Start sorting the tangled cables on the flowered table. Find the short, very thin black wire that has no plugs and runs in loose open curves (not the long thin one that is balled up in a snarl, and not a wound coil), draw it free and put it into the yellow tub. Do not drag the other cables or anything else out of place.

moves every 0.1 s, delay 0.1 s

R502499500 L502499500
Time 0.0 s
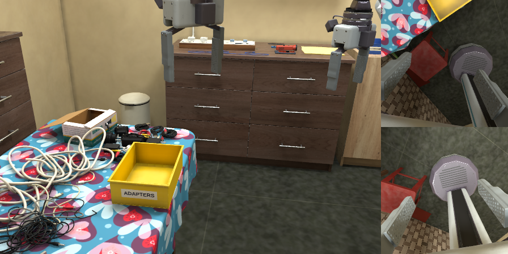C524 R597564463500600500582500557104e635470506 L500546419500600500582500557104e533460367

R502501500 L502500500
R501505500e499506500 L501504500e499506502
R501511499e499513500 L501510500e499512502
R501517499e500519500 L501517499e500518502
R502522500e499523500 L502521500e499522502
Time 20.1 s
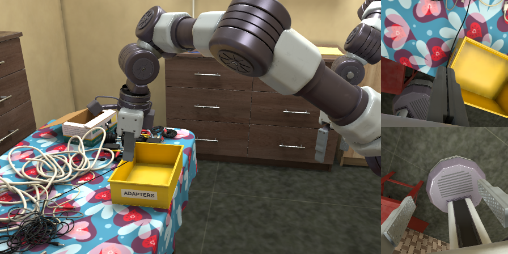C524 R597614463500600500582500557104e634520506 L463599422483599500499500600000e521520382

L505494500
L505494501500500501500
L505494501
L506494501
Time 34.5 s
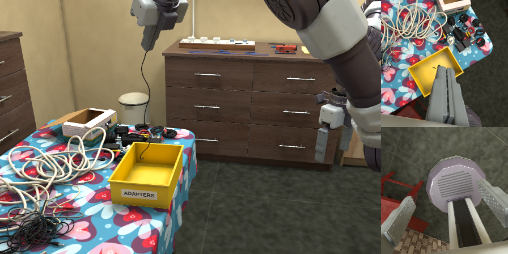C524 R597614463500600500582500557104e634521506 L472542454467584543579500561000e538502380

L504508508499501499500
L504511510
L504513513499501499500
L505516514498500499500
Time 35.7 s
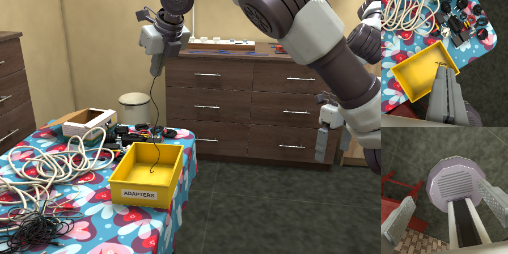C524 R597614463500600500582500557104e634521506 L475563466473589536580500560000e532507390

L503522500496500497500
L502523498496500497500
L502523496496499497500
L502524494496498497500
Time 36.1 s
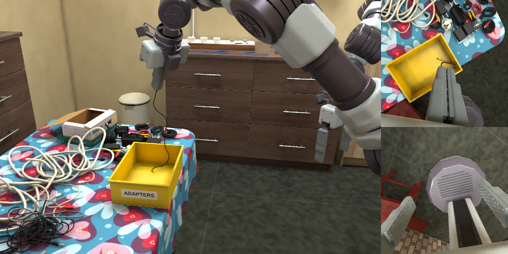C524 R597614463500600500582500557104e634521506 L476573466477592531579500561000e529510392

L502523493496498497500
L502524492496499496500
L501522491496498496500
L500521490496498497500
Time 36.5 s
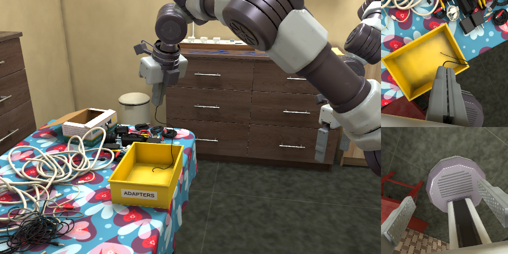C524 R597614463500600500582500557104e634521506 L476583463481595525578499563000e527513394

L500521489496498497500
L500520489496497497500
L500520488496497497500
L500520487496497497500
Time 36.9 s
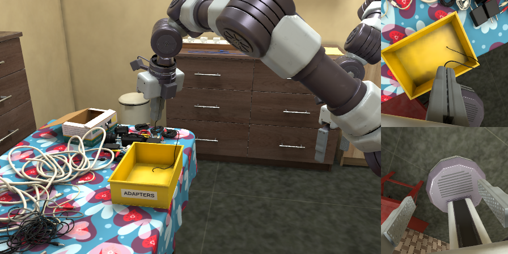C524 R597614463500600500582500557104e634521506 L475592459484597519576500566000e524516395

L500519486497497497500
L500518486497497497500
L500516488497497498500
L500514489497497498500
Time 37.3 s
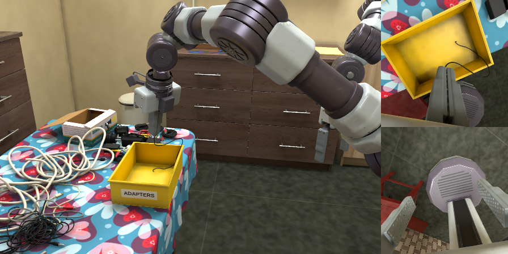C524 R597614463500600500582500557104e634521506 L474599454487598514573500569000e522519394

L501511491
L501508493499498499500
L501504495499499499500
L501502497
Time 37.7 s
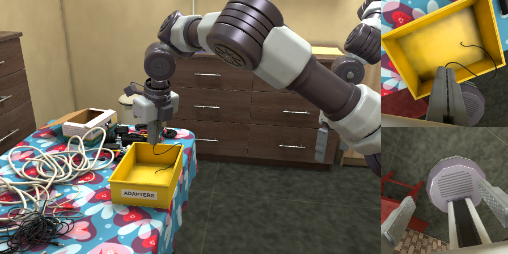C524 R597614463500600500582500557104e635521506 L474603451489599512571500570000e521521394

L501500499
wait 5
L501499500
hold
hold
L501498500
hold
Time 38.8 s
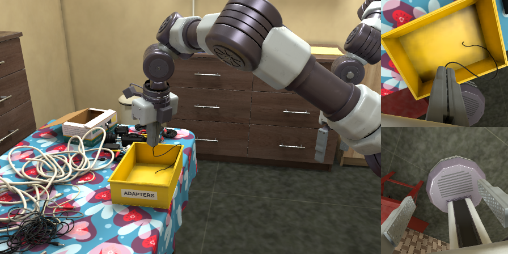C524 R597614463500600500582500557104e634521506 L474604451489599511571500570000e521521394

L501499499
L500500498
L497501496499499500500
L494503494499499499500
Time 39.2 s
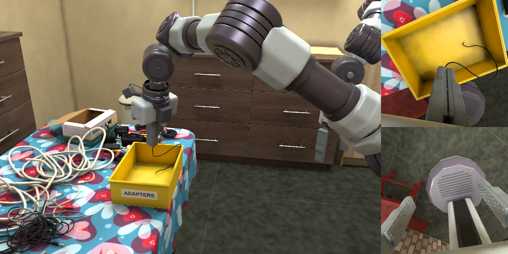C524 R597614463500600500582500557104e634521506 L473604450489599511571500571000e520521394

L491505492499499499500
L489507490499499499500
L488508489499498499500
L488510489499498499500
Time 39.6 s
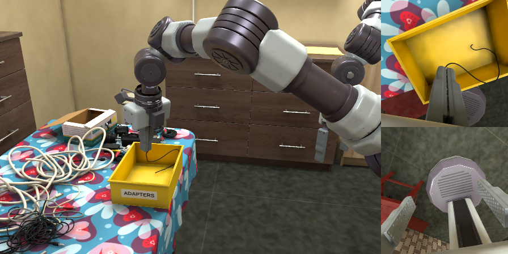C524 R597614463500600500582500557104e634521506 L468607446491599509570500572000e519523395

L489511490498498498500
L490512491
L492514492498499499500
L494515493498498499500
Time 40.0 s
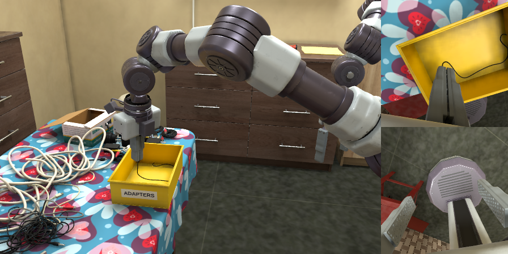C524 R597614463500600500582500557104e635521506 L464612443493600507568500573000e517527398

L495517494498498498500
L496518496498498498500
L497518497
L498518498499499499500
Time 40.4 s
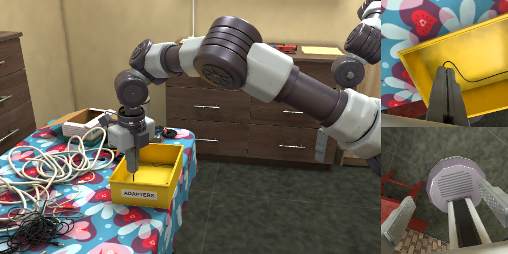C524 R597614463500600500582500557104e635520506 L461620441495600504566500575000e515532401

L500518498499499499500
L501518499499498499500
L502517501
L502515501
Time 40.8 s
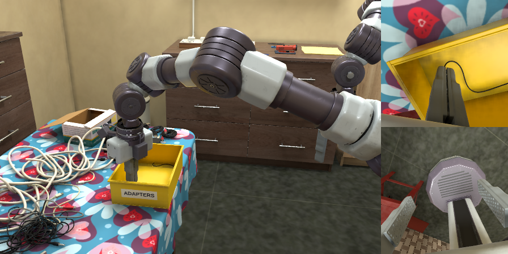C524 R597614463500600500582500557104e635520506 L461627441497600502565500576000e513537403

L502511501
L502507500
L502503500
hold
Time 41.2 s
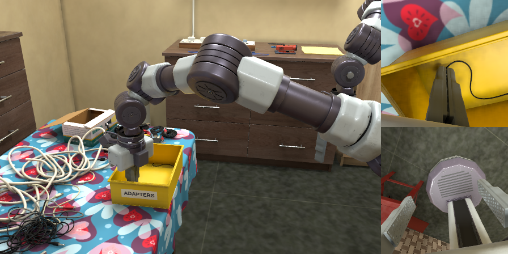C524 R597614463500600500582500557104e635520506 L461631441497600502565500576000e512538403

hold
L502498500500500500522
hold
hold
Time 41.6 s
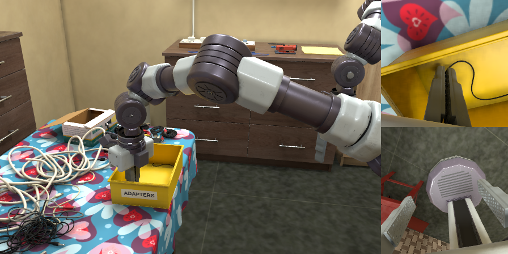C524 R597614463500600500582500557104e635520506 L461631441497600502565500576010e512538403

L501499500
hold
hold
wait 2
L502496499
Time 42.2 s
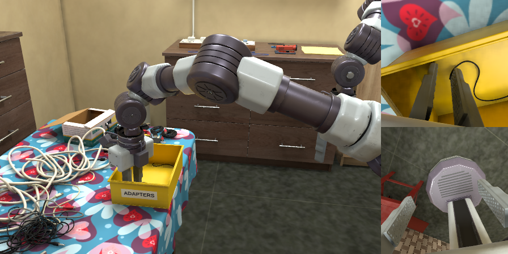C524 R597614463500600500582500557104e635520506 L461631441497600502565500576022e512539403

L502493499
L502488500
L502483500
L503476500
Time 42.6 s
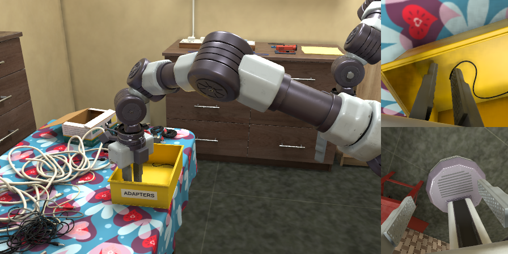C524 R597614463500600500582500557104e635520506 L461627441497600503565500576022e513536403

L503471499
L504468498
L505468498501501501540
L506469497501502502540
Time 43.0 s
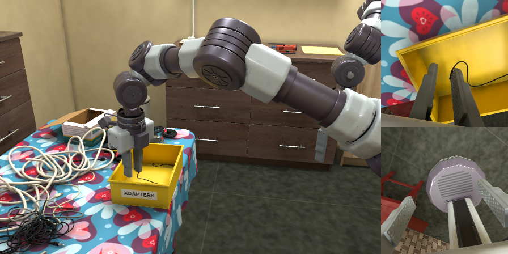C524 R597614463500600500582500557104e635520506 L462616441496600503565500576023e516530402

L507470496502503502540
L509471495501503502540
L512471495501503501540
L514473494501503501540
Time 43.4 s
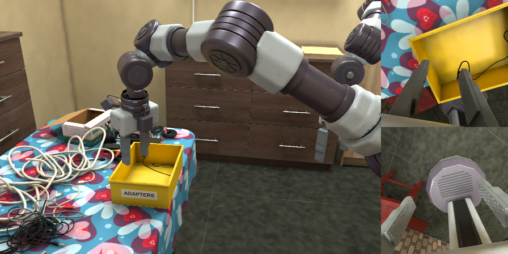C524 R597614463500600500582500557104e635521506 L465604439494600505568500573055e520523396

L515474493502503501540
L516475491501503502540
L518476490501503501500
L520476490501504501500
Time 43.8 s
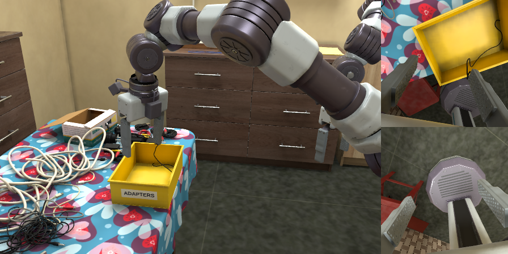C524 R597614463500600500582500557104e634521506 L471594436492599508571500570091e524517388

L520478489501504501500
L521478489501504501500
L521479489501503500500
L519482490501503500500
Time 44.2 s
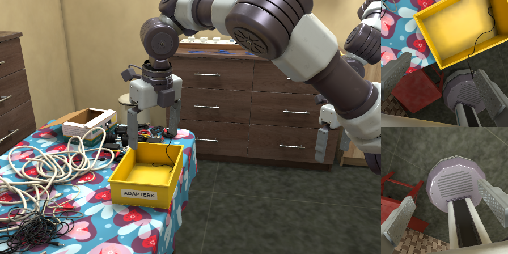C524 R597614463500600500582500557104e635521506 L479586432491599510575500566104e528512379

L515485492
L511490494500502500500
L508493496
hold
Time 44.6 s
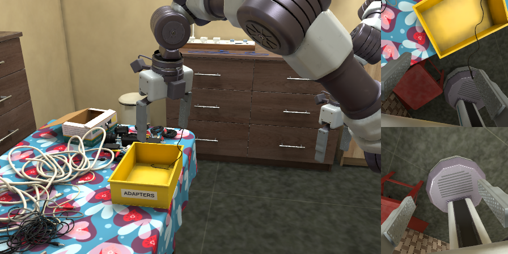C524 R597614463500600500582500557104e635521506 L483582429491599511577500564104e531510374

hold
hold
L500499501500500501460
L498501502500500501460
L495503503500499500460
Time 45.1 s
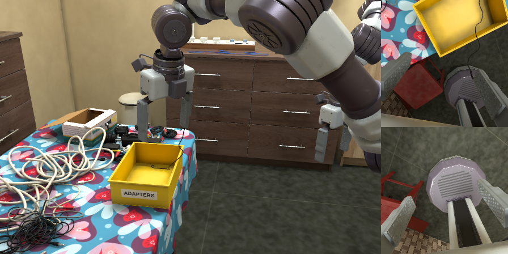C524 R597614463500600500582500557104e634521506 L483581429491599511577500564101e531510375

L491505505500499499460
L487507507499499499460
L484510509499498500460
L483512511499498500460
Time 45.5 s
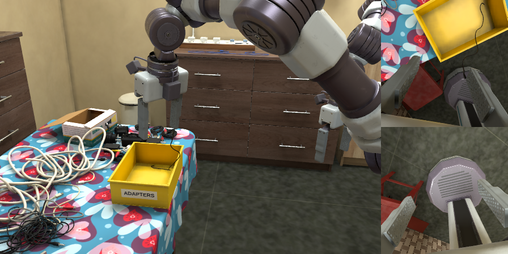C524 R597614463500600500582500557104e634521506 L479584432492599510576500565067e528511381

L482514511499498500468
L483515510499497500500
L484517509500497500500
L485518509500497499500
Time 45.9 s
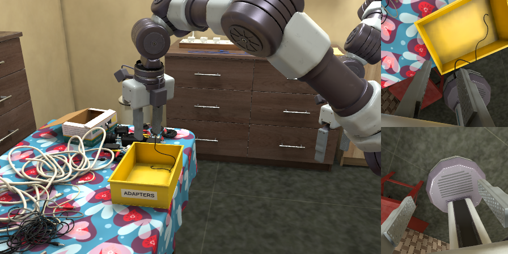C524 R597614463500600500582500557104e634521506 L471590436492599508573500568031e525515390

L487519508499497499500
L489521507499497500500
L491522507499497500500
L492523505499497500500
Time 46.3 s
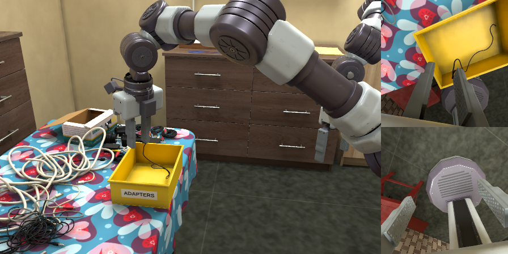C524 R597614463500600500582500557104e635521506 L466599440493600507570500571030e521521397

L493524504499497499500
L496525504500497499500
L497526503500497499500
L499526502
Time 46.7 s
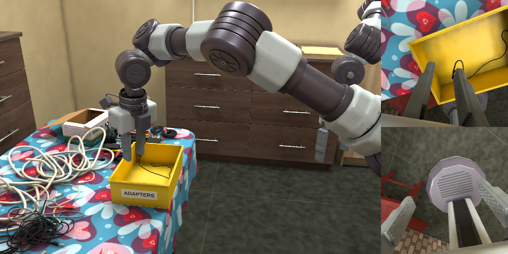C524 R597614463500600500582500557104e635520506 L463609441495600505567500574030e517527400

L499525502499498500500
L501526501
L501526501499499499500
L502525500499499499500
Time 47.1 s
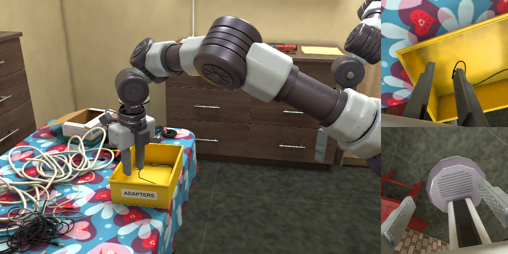C524 R597614463500600500582500557104e635520506 L462620442495600504566500575030e515533402

L503522500
L504519500500499500500
L503515499500499499500
L502510499
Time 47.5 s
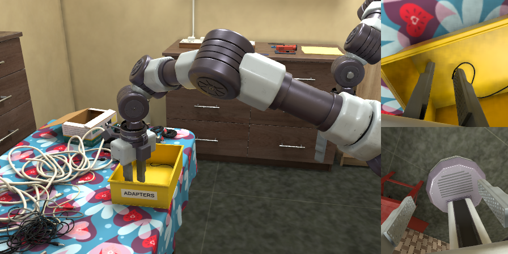C524 R597614463500600500582500557104e635520506 L463629442497600503565500576030e513538402

L502506500
hold
hold
hold
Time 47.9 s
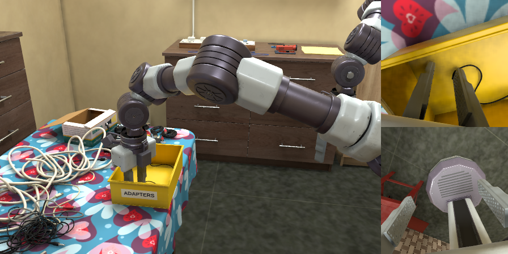C524 R597614463500600500582500557104e635520506 L463632442497600503564500577030e512539402

L501498500500501500500
L501499500500503500500
L501499501500506500500
L501499501500510500500
L500498502500513500500
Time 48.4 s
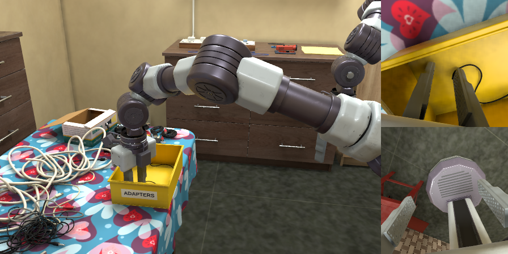C524 R597614463500600500582500557104e635520506 L463632443498600503569500573030e512539403

L500498502500516500500
L501498502500518499500
L502499502500520499500
L502499503500520500500
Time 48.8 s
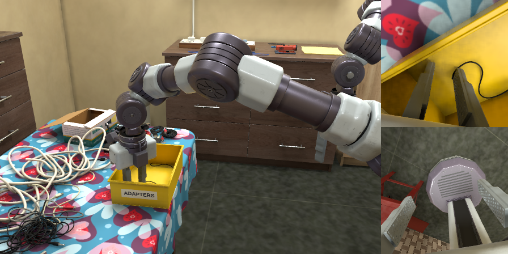C524 R597614463500600500582500557104e635520506 L462632444499600503583499555030e513538405

L502498503500521500500
L502498503500520499500
L502498503500520499500
L502499503500520500500
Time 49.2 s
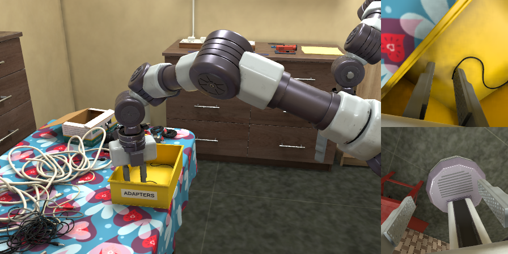C524 R597614463500600500582500557104e635520506 L463632445501600503596498529030e514537408

L502499502500520500500
L503498502500520499500
L503498502499521499500
L503499502499520500500
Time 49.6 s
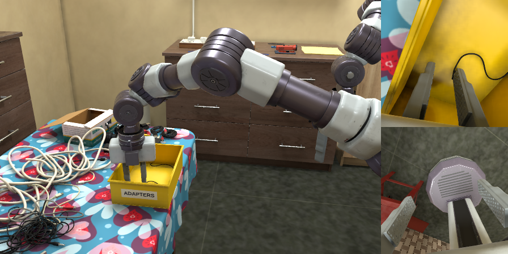C524 R597614463500600500582500557104e635520506 L463631446503600502600497501030e515537411

L503499502500520500500
L504499501500520499500
L504498501500521499500
L504499501499520500500
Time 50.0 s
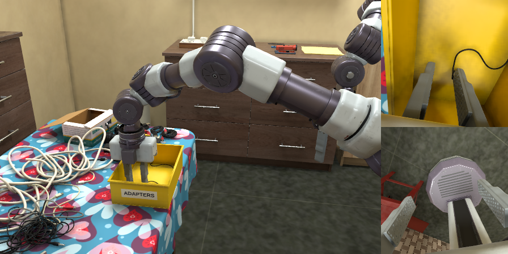C524 R597614463500600500582500557104e634520506 L464631447504600501596496473030e516536413

L504498502499520500500
L504498501499520500500e501503507
L504498501500520500500e498506505
L504499501500520500500e498506504
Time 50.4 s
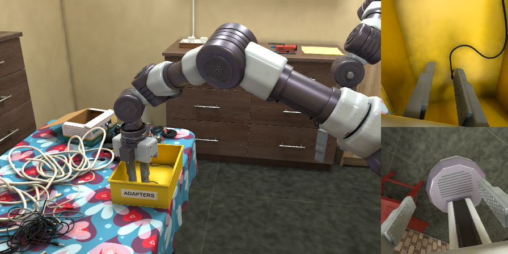C524 R597614463500600500582500557104e634520506 L465631448504600498585495447030e517535415

L504499500499520500500e499506506
L504499500499520500500e500504506
L504499501499520500500e500504505
L504499500499519500500e500504505
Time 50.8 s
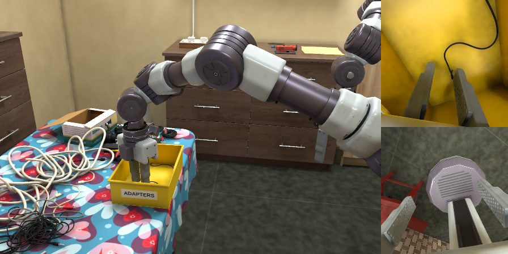C524 R597614463500600500582500557104e634520506 L466631448504600496567495426030e517536416

L504499499499518500500e499504504
L504499500499515500500e500503503
L503498499499512500500e500503503
L503499499500508500500
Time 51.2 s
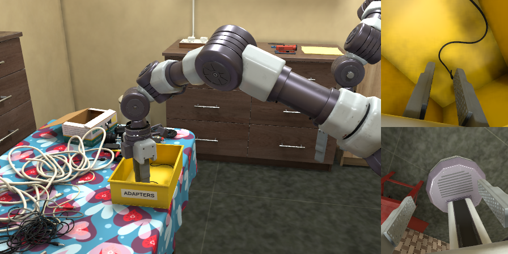C524 R597614463500600500582500557104e634520506 L467631448503600494548493412030e517536416

L502499500500505500500
hold
hold
L501498499500500500486
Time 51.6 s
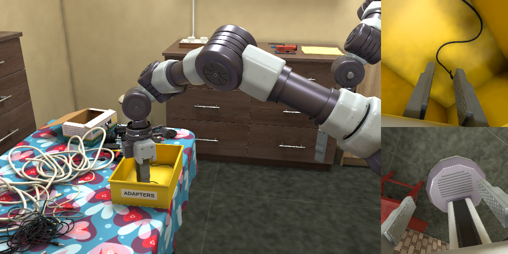C524 R597614463500600500582500557104e634520506 L468631448503600494542493410030e517536416

L502499499
L502499498
L503499497499500500500
L503499496
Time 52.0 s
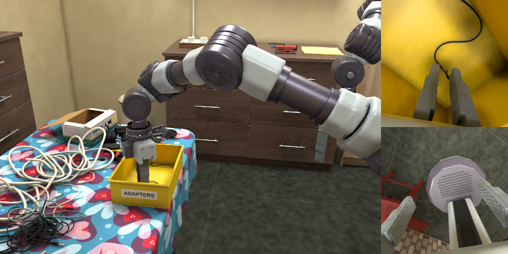C524 R597614463500600500582500557104e634520506 L468632448503600494542493410016e517536416

L503500497499500500500
L502500497
L502500498
L502500499
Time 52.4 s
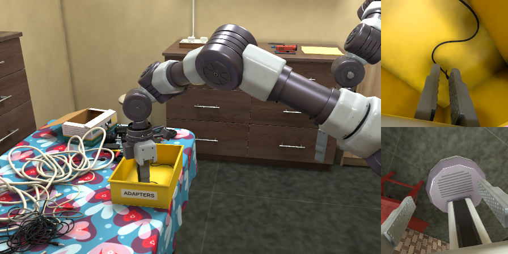C524 R597614463500600500582500557104e634520506 L468632447503600492542492410016e517536416

L502500500
L502500500
L501500500
L501500499
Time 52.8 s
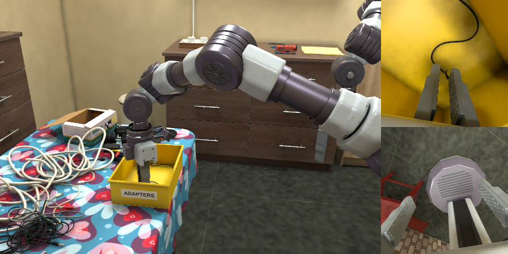C524 R597614463500600500582500557104e634520506 L469632447503600492542492410016e517536416

L501500499
L502500499
L502501500
hold
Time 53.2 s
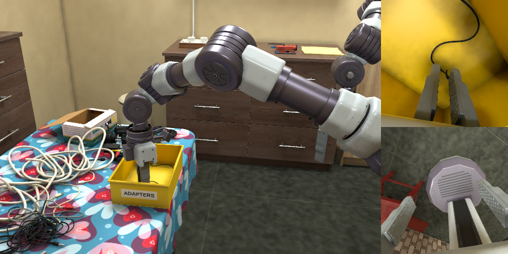C524 R597614463500600500582500557104e634520506 L469633446503600492542492410016e516536415

L501500500
L501500500
hold
L502501499
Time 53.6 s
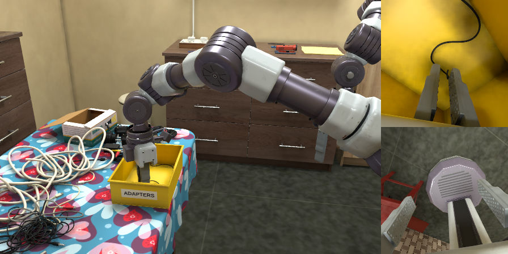C524 R597614463500600500582500557104e634520506 L468634447503600492542492410016e516537416

hold
L501501499
hold
L501500500
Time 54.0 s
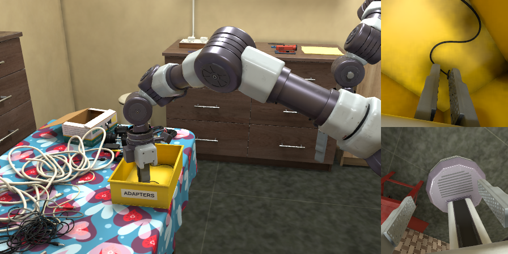C524 R597614463500600500582500557104e634520506 L468634447503600492542492410016e516537416

hold
L502501500
hold
L501499500
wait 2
L502499499
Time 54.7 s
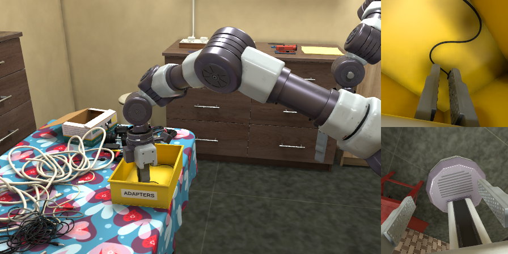C524 R597614463500600500582500557104e634520506 L468634447503600492542492410016e516537416

hold
hold
L501499499500500500504
L502499499
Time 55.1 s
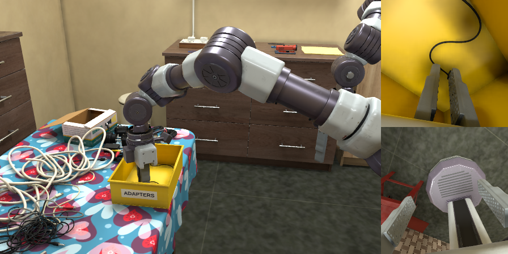C524 R597614463500600500582500557104e634520506 L469634447503600492542492410017e516537415

L502499498500500500507
L502500498
L502500498500500500505
L502500497
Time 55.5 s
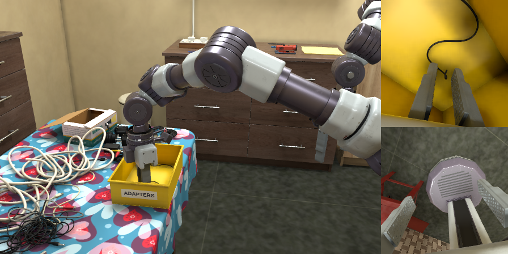C524 R597614463500600500582500557104e634520506 L469634446503600493542492410026e516537415

L502500497499500500506
L502500497
L502500498500500500506
L502500497500500500500
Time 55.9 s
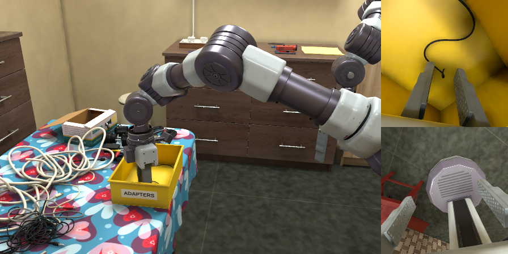C524 R597614463500600500582500557104e634520506 L469633445503600492542492410034e516536414

L502499498500500500506
L502500497
L502500498499500500505
L502500497
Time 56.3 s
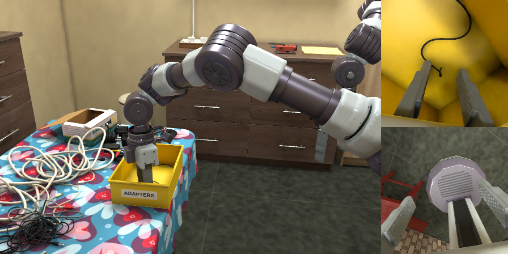C524 R597614463500600500582500557104e634520506 L470633444504600493542492410043e516535413

L502500497
L502500498
L502500498
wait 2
L502498499
